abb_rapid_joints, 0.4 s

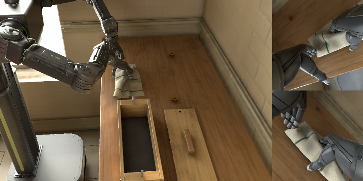R joints 67 22 -92 102 34 -72 80, 490 26 17, -8 6 -100, 98 18 -6, 72, tips 12 -3 105, 17 82 105, 3 82 105, -11 82 102, -23 82 89. L joints 88 41 -109 110 72 -69 88, 449 127 43, -45 -14 -88, -86 -20 47, 81, tips 13 11 103, 18 -88 104, 3 -90 105, -10 -90 102, -23 -87 86. Torso joints 740. Base. Camera 473 -1210 893, 6 78 -62, 100 -8 0
T_ROB_R: MoveAbsJ [66.7,21.7,-92.5,101.8,34.3,-71.6,80.0], vmax, fine, tool0;
T_ROB_R: g_MoveTo 72.0;
T_ROB_R: Set_thumb [12.5,-2.8,104.7];
T_ROB_R: Set_index [17.2,81.8,105.0];
T_ROB_R: Set_middle [3.1,81.7,105.5];
T_ROB_R: Set_ring [-10.9,82.0,102.4];
T_ROB_R: Set_little [-23.3,82.4,88.7];
T_ROB_L: MoveAbsJ [88.2,41.2,-109.1,109.6,72.3,-69.2,87.6], vmax, fine, tool0;
T_ROB_L: g_MoveTo 80.6;
T_ROB_L: Set_thumb [12.8,10.6,103.2];
T_ROB_L: Set_index [17.8,-88.3,103.9];
T_ROB_L: Set_middle [3.0,-89.8,105.1];
T_ROB_L: Set_ring [-10.3,-90.3,102.0];
T_ROB_L: Set_little [-23.0,-86.6,86.4];
Set_torso [739.6];
Set_base [0.0,0.0,0.0];

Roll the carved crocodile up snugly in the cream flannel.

T_ROB_R: MoveAbsJ [66.6,21.6,-92.4,101.4,34.9,-71.4,79.6], vmax, fine, tool0;
T_ROB_R: g_MoveTo 72.3;
T_ROB_R: Set_thumb [12.5,-2.7,104.7];
T_ROB_R: Set_middle [2.4,82.6,106.1];
T_ROB_R: Set_ring [-10.8,81.8,102.7];
T_ROB_R: Set_little [-23.6,81.8,89.3];
T_ROB_L: MoveAbsJ [88.1,39.7,-108.7,108.5,72.7,-69.5,87.9], vmax, fine, tool0;
T_ROB_L: Set_thumb [12.9,10.6,103.5];
T_ROB_L: Set_index [17.7,-81.5,105.8];
T_ROB_L: Set_middle [2.7,-90.3,104.4];
T_ROB_L: Set_ring [-10.3,-90.4,102.0];
T_ROB_L: Set_little [-23.3,-88.0,86.1];
Set_base [0.0,-0.1,0.0];
